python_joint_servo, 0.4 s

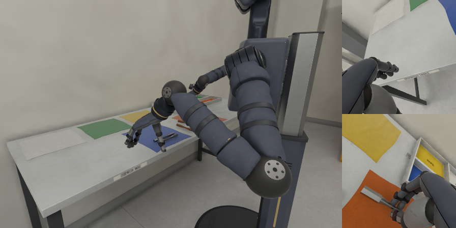R joints 84 78 -109 131 33 -67 89, 441 -334 870, 0 0 -100, 94 -34 0, 4, tips 14 37 124, 23 56 126, 6 56 125, -10 43 56, -22 41 51. L joints -25 43 31 144 47 -86 19, 350 357 916, 0 0 -100, -100 0 0, 96, tips 15 12 123, 21 -106 124, 4 -106 125, -13 -107 122, -28 -104 102. Torso joints 681. Base. Camera 31 875 1211, 39 -87 -29, -91 -41 0
right.servo_j([1.458, 1.363, -1.894, 2.280, 0.577, -1.171, 1.558])
right.gripper.move(0.004)
right.move_thumb(0.014, 0.037, 0.124)
right.move_index(0.023, 0.056, 0.126)
right.move_middle(0.006, 0.056, 0.125)
right.move_ring(-0.010, 0.043, 0.056)
right.move_little(-0.022, 0.041, 0.051)
left.servo_j([-0.435, 0.748, 0.547, 2.505, 0.825, -1.500, 0.326])
left.gripper.move(0.096)
left.move_thumb(0.015, 0.012, 0.123)
left.move_index(0.021, -0.106, 0.124)
left.move_middle(0.004, -0.106, 0.125)
left.move_ring(-0.013, -0.107, 0.122)
left.move_little(-0.028, -0.104, 0.102)
torso.move(0.681)
base.move(0.000, 0.000, 0.000)

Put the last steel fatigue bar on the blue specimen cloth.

right.servo_j([1.471, 1.075, -1.901, 2.287, 0.590, -1.371, 1.768])
right.gripper.move(0.000)
right.move_thumb(0.016, 0.053, 0.118)
right.move_index(0.022, 0.047, 0.122)
right.move_middle(0.006, 0.049, 0.122)
right.move_little(-0.021, 0.041, 0.051)
left.servo_j([-0.435, 0.748, 0.550, 2.505, 0.828, -1.501, 0.326])
